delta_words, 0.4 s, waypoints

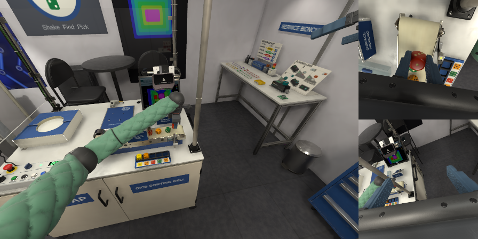R 435 59 452, -22 49 84, 98 14 17, 110. L -27 575 679, -5 98 18, 11 19 -98, 29. Base. Camera 1603, 0 62 79, 100 0 0

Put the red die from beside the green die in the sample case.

R left 1 near 1 tipaway 0 L left 36 up 9 near 42 tipaway 23 ccw 24 tipright 5 close 29 B500500500
